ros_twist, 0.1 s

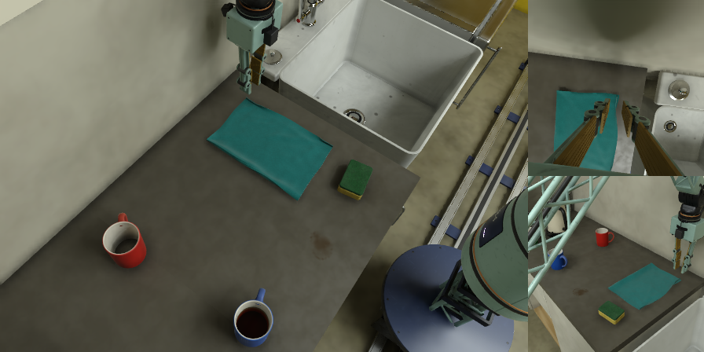R 887 87 93, 1 0 -100, -3 -100 0, 32. Base. Camera 432 779 971, 24 -45 -86, -82 -57 6

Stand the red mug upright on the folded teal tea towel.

twist: {linear: {x: 0.000, y: 0.000, z: 0.000}, angular: {x: 0.00, y: 0.00, z: 0.00}}
gripper: {position: 0.032}
cmd_vel: {linear: {x: 0.000, y: 0.000}, angular: {z: 0.00}}
